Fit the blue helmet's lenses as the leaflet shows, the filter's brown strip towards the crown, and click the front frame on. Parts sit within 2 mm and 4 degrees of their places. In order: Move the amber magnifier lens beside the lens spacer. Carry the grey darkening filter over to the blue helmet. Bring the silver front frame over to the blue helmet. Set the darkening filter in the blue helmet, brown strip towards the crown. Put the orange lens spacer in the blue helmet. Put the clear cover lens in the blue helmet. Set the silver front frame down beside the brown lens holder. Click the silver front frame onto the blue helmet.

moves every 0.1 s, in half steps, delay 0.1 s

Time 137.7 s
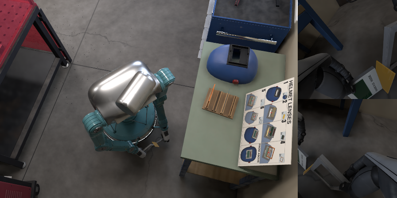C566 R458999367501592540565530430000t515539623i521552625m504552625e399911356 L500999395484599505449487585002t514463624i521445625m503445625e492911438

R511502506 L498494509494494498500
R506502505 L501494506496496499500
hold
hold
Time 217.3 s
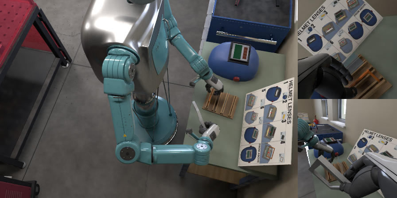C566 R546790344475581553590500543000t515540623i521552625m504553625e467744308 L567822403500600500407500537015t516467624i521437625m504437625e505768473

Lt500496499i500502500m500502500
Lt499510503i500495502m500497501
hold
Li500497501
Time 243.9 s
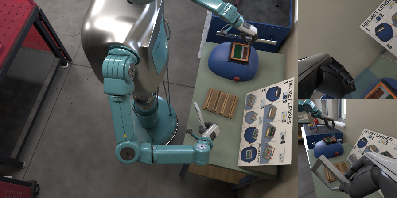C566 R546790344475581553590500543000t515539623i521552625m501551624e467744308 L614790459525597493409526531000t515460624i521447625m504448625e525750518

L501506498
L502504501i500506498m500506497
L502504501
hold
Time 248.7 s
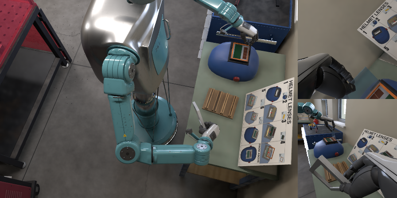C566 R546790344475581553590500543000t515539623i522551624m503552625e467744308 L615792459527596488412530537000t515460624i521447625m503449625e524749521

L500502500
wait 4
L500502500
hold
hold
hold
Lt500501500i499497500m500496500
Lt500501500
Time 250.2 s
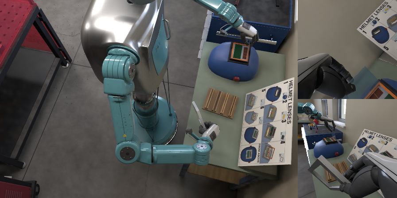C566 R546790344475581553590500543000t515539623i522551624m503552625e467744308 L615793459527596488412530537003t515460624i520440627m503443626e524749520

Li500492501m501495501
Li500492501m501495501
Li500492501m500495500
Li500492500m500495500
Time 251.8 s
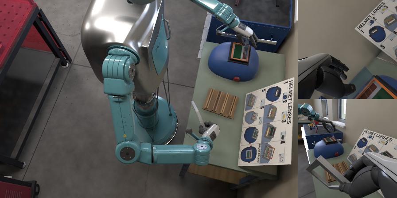C566 R546790344475581553590500543000t515539623i522551624m508552624e467744308 L610795460527596488412530537036t515460624i521401626m504416630e521750522

L482516507m500495499
Rt506537479i497479489 L484516505i500497499m500495499
L484518505m500494499
L486518505m500494499
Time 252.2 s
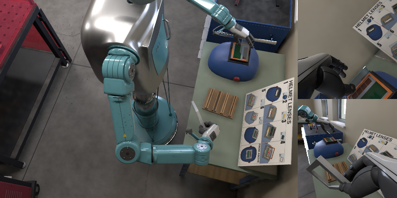C566 R546790344475581553590500543000t515539623i522551624m508551624e467744308 L606798461527596488412530537041t515460624i521396625m504410629e517751523

L489518504m500494499
Rt507537478 L490518503m500494499
L489520501m500494499
L490520503m500494499
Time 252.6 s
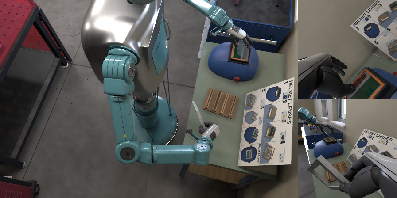C566 R546790344475581553590500543000t516539623i521551624m508551624e467744308 L604802462527595488412530537046t515460624i521394624m504403628e514752523

L490520503m500495499
L493520502m500495498
L494518501
L496514502
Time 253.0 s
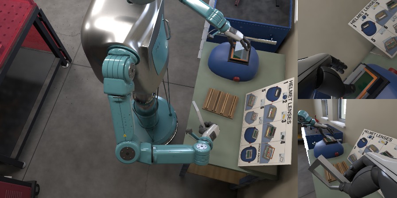C566 R546790344475581553590500543000t516539623i521551624m508551624e467744308 L602806463527595488412530537050t515460624i521394624m504396626e512754523

Rm497487493 L496510502m500499500
L497508500
hold
Rt508538478i498478488m502492496 L500502500
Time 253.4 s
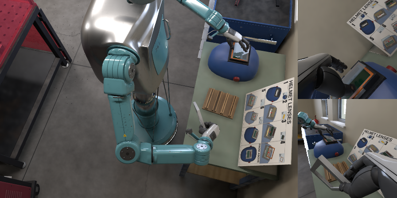C566 R546790344475581553590500543000t516539623i521552625m503551624e467744308 L601809463527595488412530537051t515460624i521394624m504394625e511754522

hold
hold
Rt506537478m501491495 L497502500
hold
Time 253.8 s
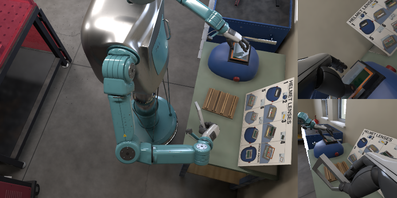C566 R546790344475581553590500543000t517539623i521552625m504551624e467744308 L601809463527596488412530537051t515460624i521394624m504394625e511754522

L497504500
L496504502
L493504502
L493504502
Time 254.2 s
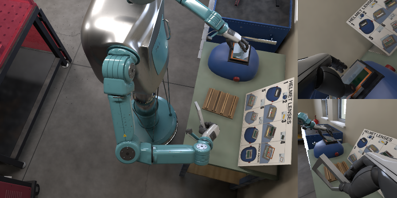C566 R546790344475581553590500543000t516539623i521552625m505551624e467744308 L600810463527595488412530537050t515459624i521394624m504394625e511755522

L493504502
L492504501
L493506499
L494506501
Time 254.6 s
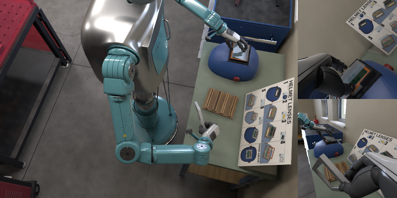C566 R546790344475581553590500543000t516539623i521552625m505551624e467744308 L599810463527595488412530537048t515457623i521394624m504394625e509755523

L493508502
L493508502
L493506502
L496504502
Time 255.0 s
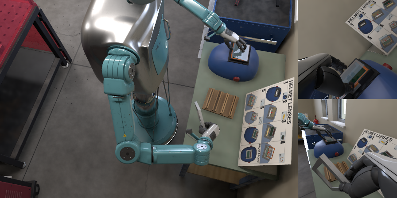C566 R546790344475581553590500543000t516539623i521552625m505551624e467744308 L598811464527595488412530537047t515456623i521394624m504394625e508755523

L496500502
L494500501
hold
hold
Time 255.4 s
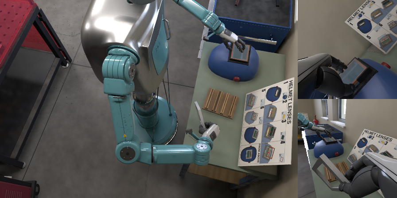C566 R546790344475581553590500543000t516539623i521552625m505551624e467744308 L596811464527596488412530537050t515459624i521394624m504394625e507755523

hold
L500496500t500535501i500516502m500519500
L500492500t500540500i500511501m500513500
L500486500t500540499i500503500m500503499
L500478500t500527498i500491499m500489500
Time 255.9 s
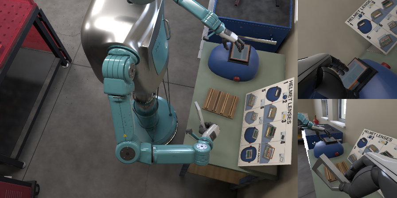C566 R546790344475581553590500543000t516539623i521552625m505551624e467744308 L596810464527596488412530537062t515484626i521406626m504407626e507755523

Rt505537478 L501472498t500517498m500488500e509486515
L503470492500500503500i500493499
L507466485502500504500
L510464477504502505500
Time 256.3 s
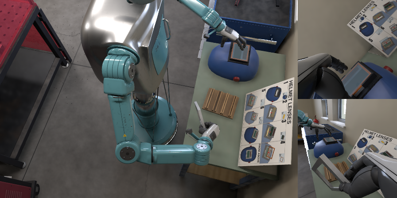C566 R546790344475581553590500543000t516539623i521552625m505551624e467744308 L597805463526596488412529537096t515511623i521396625m504395625e509753526

L511466473504502508500
L511470476502500507500
L507478481502500504500
L504486488
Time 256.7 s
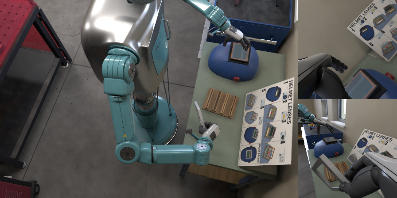C566 R546790344475581553590500543000t516539623i521552625m505551624e467744308 L599798458522597490411524538096t515512623i521396625m504394625e515751524

L502492494502500501500
hold
hold
hold
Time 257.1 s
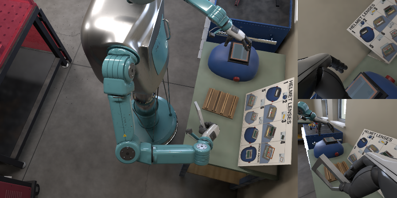C566 R546790344475581553590500543000t516539623i521552625m505551624e467744308 L599796457521597491411523539096t515512623i521396625m504394625e517751523

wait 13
Rt504537479m500492496
hold
hold
hold
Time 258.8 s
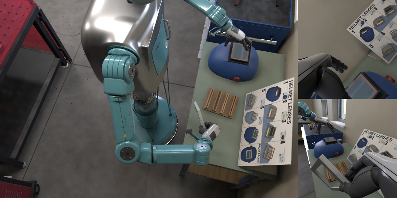C566 R546790344475581553590500543000t515539623i521552625m504551625e467744308 L599796457521597491411523539096t515512623i521396625m504394625e517751523

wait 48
R502504504502504504500 L498500496
R503508510505508509500 L495498494
R505514516511514516500 L491496485499500502500
R507518521514520521500 L489494479499502502500
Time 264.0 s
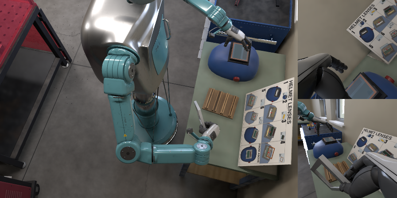C566 R546790345473579555591502541000t515539623i521552625m504551625e467744308 L599796456521597491411523539096t515512623i521396625m504394625e516752523

R507520523517522523500 L485494471
R504520524517522523500 L481494465499502502500
R504522524516522525500 L481494463
R504524524514524524500 L481492463499502502500
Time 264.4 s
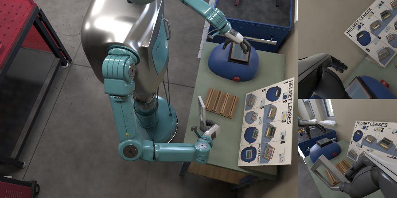C566 R548794350471567568595514527000t515539623i521552625m504551625e469747312 L595795450520598490411522539096t515512623i521396625m504394625e516754520

R507522523514524524500 L480492464499502502500
R506522525517522523500 L480492464498502503500
R506520525517522523500 L480494464
R503522525514524524500 L482492461
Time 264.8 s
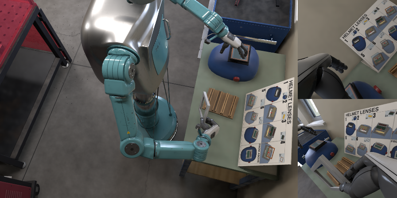C566 R549798356473553580595529514000t515539623i521552625m504551625e469751315 L591793442518598489411521540096t515512623i521396625m504394625e516756515

R504522524514524524500 L482490461499502502500
R504524524517522523500 L481490463498502503500
R506524525517522523500 L483492464
R506522525514522524500 L481492465499502502500
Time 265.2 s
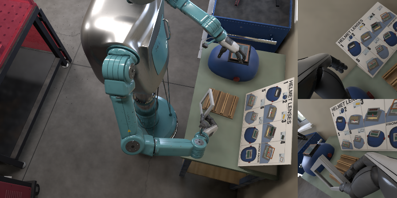C566 R550803362479538590589545502000t515539623i521552625m504551625e469754319 L587791434516598487411520541096t515512623i521396625m504394625e516759510

R503520525514522524500 L480492464499502502500
R503520525516524525500 L481494463499502502500
R503522525517524523500 L483500464499502502500
R505520526516522522500 L483506467498502503500
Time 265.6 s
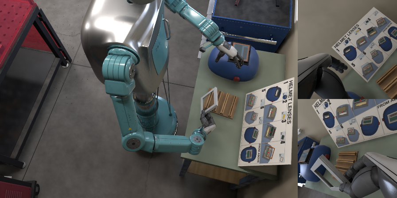C566 R552807367489524597579561494000t515539623i521552625m504551625e469757323 L583789426515598486411520542096t515512623i521396625m504394625e516761504

R503520525514522524500 L483512469498502503500
R502522527516522525500 L483516469496502502500
R500522526517524523500 L485520471496502502500
R502520527516524522500 L486526472496502502500e497506485
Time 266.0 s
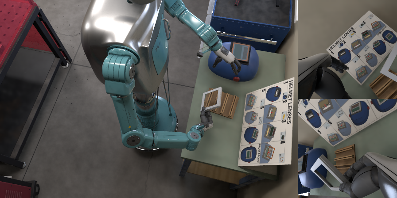C566 R553811373503511599566575490000t515539623i521552625m504551625e468759327 L579792419513598484412519543096t515512623i521396625m504394625e515763499

R502520527514522524500 L485528471496502502500
R502520530516522525500 L488526470496502502500
R504520528516522525500 L488526470498502503500
R505520526517522523500 L486526469498502503500
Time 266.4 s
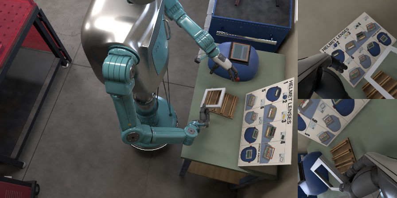C566 R554815379519501598550586490000t515539623i521552625m504551625e466762332 L576797413511598482412519543096t515512623i521396625m504394625e513765495

R505520526516524522500 L488528470496502502500
R502518527514522524500 L488528470
R498514522511516519500 L484528472496502502500
R500512513507512511500 L484526472
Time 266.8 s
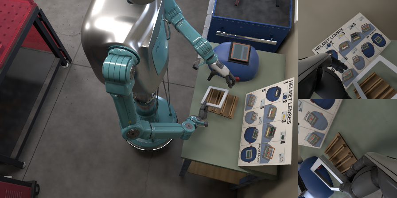C566 R555819385535494593532595494000t515539623i521552625m504551625e466764336 L573803406510597479412518544096t515512623i521396625m504394625e511766491

R501506506504506505500 L488522476499502502500
L492518478499502502500
R500500500 L494512485
L495508491497500500500
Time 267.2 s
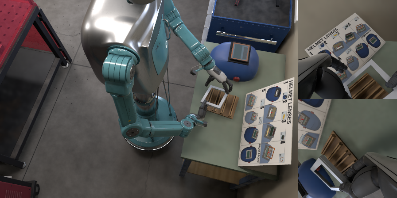C566 R556820386541493591527596496000t515539623i521552625m504551625e465765338 L570808401508597478413517545096t515512623i521396625m504394625e510767486

hold
hold
hold
hold
hold
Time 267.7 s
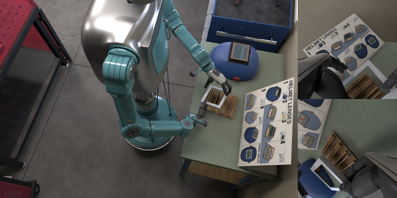C566 R556820386540493591527596496000t515539623i521552625m504551625e465765338 L570809399508597476413518545096t515512623i521396625m504394625e509767486

hold
Lt500502499i500496498m500499499
Lt500509496i500488494m500493496
Lt500517490i500480488m500485491
Lt500519487i500479486m500481487
Lt498515488i500484486m500487490
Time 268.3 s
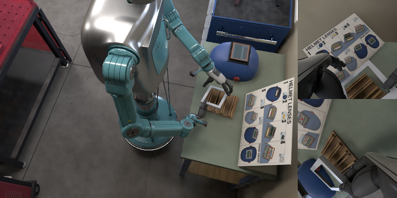C566 R556820386540493591527596496000t515539623i521552625m504551625e465765338 L570809399508597477413518545096t515524617i521382618m504384619e509767486

Lt500508493m500489491
Lt500504496
hold
Lt500498502i500501502m500502502
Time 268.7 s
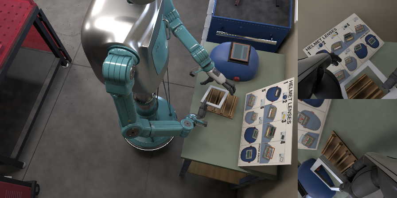C566 R556820386540493591527596496000t515539623i521552625m504551625e465765338 L570809399508597477413518545096t515536607i521371607m504370609e509767486

L498502499t500491507i500507506m500508507
L498506499t500488509i500512510m500512510
L498512496500502500500t500489508i501513510m500512509
L498518493500502497500t501493505i500506504m500505504
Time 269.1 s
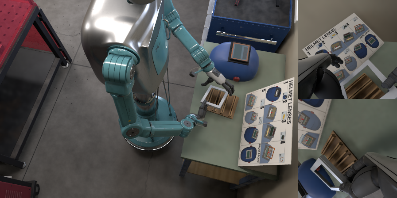C566 R556820386540493591527596496000t515539623i521552625m504551625e465765338 L570810399508597477413518545096t515527614i521379615m504379616e509767486

L499522492498502496500t501499502m500501500
L499524492t500504497i500503501m500501500
L499524492500500497500t500505496i500502501m500502501
L500522490498500496500t500500499
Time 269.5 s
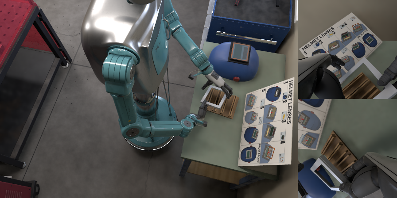C566 R556820386541493591527596496000t515539623i521552625m504551625e465765338 L569815397509597476414520546096t515525616i521384618m504383619e508767484

L499522492498502496500t500496502i500500501
L499522492
L498518493498502499500t500497502i500502501m500502501
L499510494t500501499i500501500m500500501
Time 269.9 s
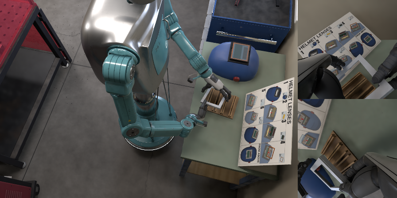C566 R556820386541493591527596496000t515539623i521552625m504551625e465765338 L569819395511596475414522547096t515522617i521385619m504384620e507768482

Lt503500500
L500502500m500499500
Rt504537479i498477487 Lt502499501i500499500
hold
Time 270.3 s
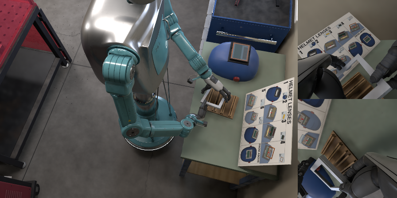C566 R556820386540493591527596496000t515539623i521552625m504551625e465765338 L569820395511596474415523547096t518522617i521386619m504384620e506768481

Lt497499500i500501500m500503501
L501502498t497496502i500506503m500506503
L501504498
Lt499497502i500503502m500505503
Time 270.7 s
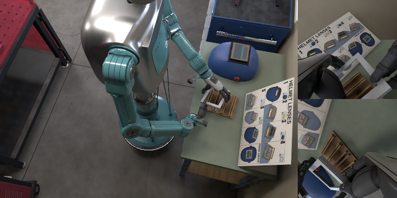C566 R556820386540493591527596496000t514539623i521551624m504552625e465765338 L569821395511596474415523547096t515520619i521388620m504388622e506768481

L500500497i500503502m500505502
Lt500497502i500499500m500505502
Lt500496502m500505501
Lt500495503m500499500
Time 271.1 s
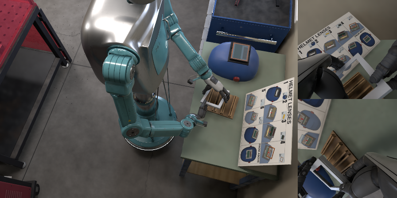C566 R556820386540493591527596496000t514539623i521551624m504552625e465765338 L569821395511596474415523547096t515517621i521390622m504394625e506768480

Lt500497501i500503501m501500500
Lt501492502i500507503m500503501
Lt501485503i500512504m500507501
Lt501481504i500512504m500509501
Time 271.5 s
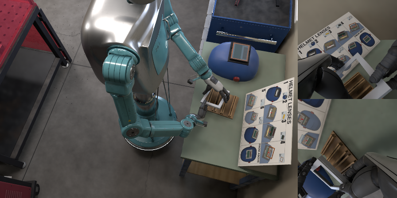C566 R556820386541493591527596495000t514539623i521551624m504552625e465765338 L569821394511596474415523547096t515516621i521391622m504393625e507768480

Li500511503m500508501
Lt501479505i500515505m500512501
hold
Rt504532483i498481490m501492496
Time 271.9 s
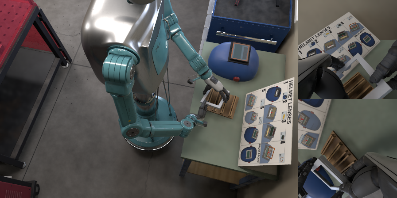C566 R556820386540493591527596496000t514539623i521551624m504552625e465765338 L569821394511596474415523547096t515514622i521392623m504395625e507768480

Rt501514495i499492497m501496499
Rt500499500i500501500m500501500 Li500513504m500508500
Rt500499500
Rt500499500i500501500m499502500
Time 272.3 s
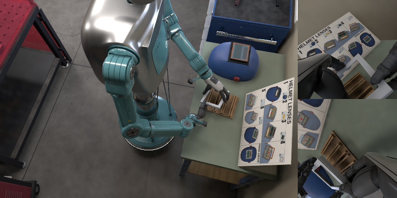C566 R555820386540493591527596496001t514537624i521553625m504553625e465765338 L570821394511596474415523547096t515516622i521393624m504396626e507768480

Rt500499500i500502500m500502500
Rt500496500i500504500m500505500
Rt501490500i500512500m500513500
Rt501486500i500519499m500518499
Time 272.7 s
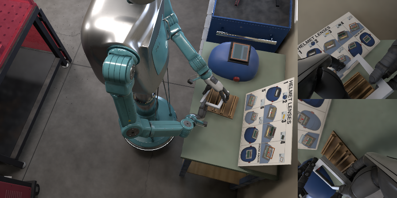C566 R556820386541493591527596496008t514535624i521557625m503557625e465765338 L569821394511596474415522547096t515516622i521393624m504396626e507768480

Rt501483500i500525498m501521499
Rt500486501i500517500m501515500 Lt500480504i499512503
Ri500507501m501507501 Lt500489501i500509501m500506500
Ri500499501 Lt499512498i500492498m500500499
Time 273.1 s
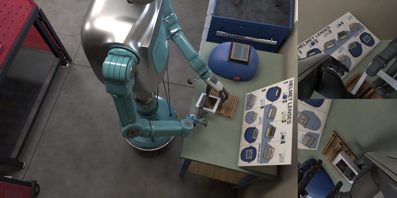C566 R556820386541493591527596496049t515517624i521582624m504580625e465765338 L569821394511596474415523547073t516493627i521407628m504404626e506768480

Lt500510497i501494497m500504499
Rm500499500 Lt500510497i500495498m500505500
Li500501499
Lt500499499i500503499m500505500
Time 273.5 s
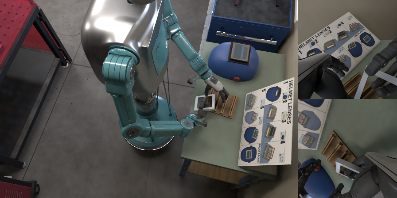C566 R556820386540493591527596496051t515514625i521580625m504580625e465765338 L569821394511596474415523547080t515501625i521403626m504409625e506768480

Lt500496500i500504500m500505500
Lt500495500i500504500m500505500
Lt500495500i500506500m500505500
Lt500495500m500505500
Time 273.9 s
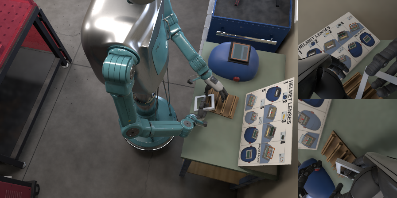C566 R556820386540493591527596496051t515514625i521580625m504579625e465765338 L569821394511596474415523547071t516498624i521408625m504415625e506768480

Lt500495500i500505500m500505500
Lt500495500i500505500m500505500
Lt500495500i500505500m500505500
Lt500495500i500505500m500505500
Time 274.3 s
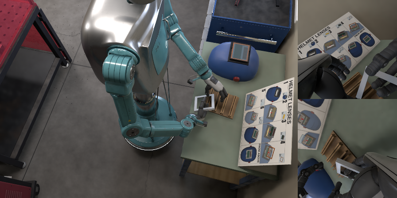C566 R556820386540493591527596496051t515514625i521580625m504579625e465765338 L569821394511596474415523547059t516492624i521415625m504421625e506768480

Lt500495500i500505500m500505500
Lt500495500i500505500m500505500
Lt500496500i500505500m500505500
Lt500496500i500505500m500505500
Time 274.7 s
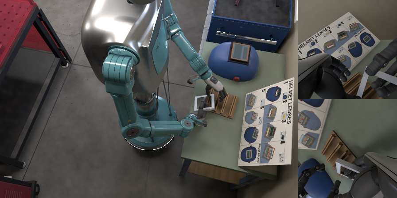C566 R556820386540493591527596496051t515514625i521580625m504579625e465765338 L569821394511596474415523547047t516486624i521421625m504428625e506768480

Lt500496500i500505500m500505500
Lt500496500i500505500m500505500
Lt500495500i500505500m500505500
Lt500495500i500505500m500505500
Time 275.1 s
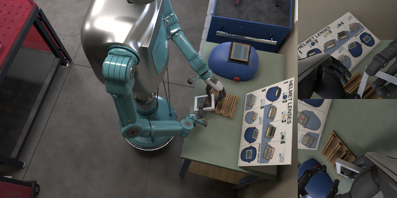C566 R556820386540493591527596496051t515514625i521580625m504579625e465765338 L569821394511596474415523547036t516482624i521427625m504434625e506768480

Lt500495500i500505500m500505500
Lt500495500i500505500m500505500
Lt499495500i500505500m500505500
Lt499495500i500505500m500505500
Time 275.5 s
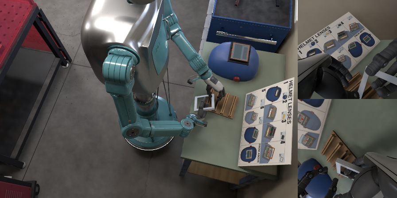C566 R556820386540493591527596496051t515514625i521580625m504579625e465765338 L569821394511596474415523547024t516476624i521433625m504440625e506768480

Lt500495500i500505500m500505500
Lt500495500i500505500m500505500
Lt500495500i500505500m500505500
Lt500495500i500505500m500504500
